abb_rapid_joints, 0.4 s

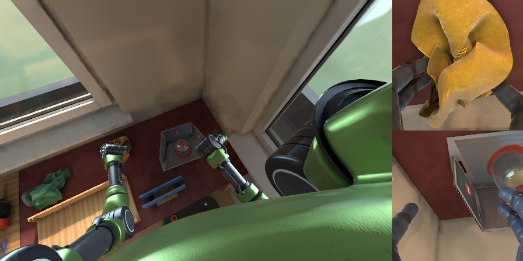R joints -16 -24 122 -45 -87 -65, 394 -228 172, 44 0 -90, 2 100 1, 104, tips 0 -61 145, 12 60 147, -12 60 147. L joints 1 7 67 -40 -41 -84, 604 246 27, 40 -19 -90, 44 90 0, 63, tips 0 39 145, 12 -41 147, -12 -42 147. Torso joints 741. Base. Camera 91 -25 967, 42 -18 -89, -38 -92 0
T_ROB_R: MoveAbsJ [-16.2,-24.4,121.8,-45.0,-87.3,-64.8], vmax, fine, tool0;
T_ROB_R: g_MoveTo 103.8;
T_ROB_R: Set_thumb [0.0,-61.1,145.3];
T_ROB_R: Set_index [11.5,59.7,146.6];
T_ROB_R: Set_middle [-11.5,59.9,146.9];
T_ROB_L: MoveAbsJ [0.7,7.0,67.5,-39.9,-41.0,-84.4], vmax, fine, tool0;
T_ROB_L: g_MoveTo 63.3;
T_ROB_L: Set_thumb [0.0,39.0,145.4];
T_ROB_L: Set_index [11.5,-40.7,146.5];
T_ROB_L: Set_middle [-11.5,-42.2,146.7];
Set_torso [741.3];
Set_base [0.0,0.0,0.0];

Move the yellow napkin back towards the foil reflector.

T_ROB_R: MoveAbsJ [0.0,-30.4,125.1,-42.2,-74.2,-74.6], vmax, fine, tool0;
T_ROB_R: g_MoveTo 104.7;
T_ROB_R: Set_thumb [0.0,-62.2,145.2];
T_ROB_R: Set_index [11.5,60.9,146.5];
T_ROB_R: Set_middle [-11.5,61.1,146.8];
T_ROB_L: MoveAbsJ [0.7,7.2,67.3,-39.9,-41.0,-84.3], vmax, fine, tool0;
T_ROB_L: g_MoveTo 48.7;
T_ROB_L: Set_thumb [0.0,31.2,145.4];
T_ROB_L: Set_index [11.5,-32.9,146.5];
T_ROB_L: Set_middle [-11.5,-34.5,146.7];
Set_base [-0.1,0.0,0.0];
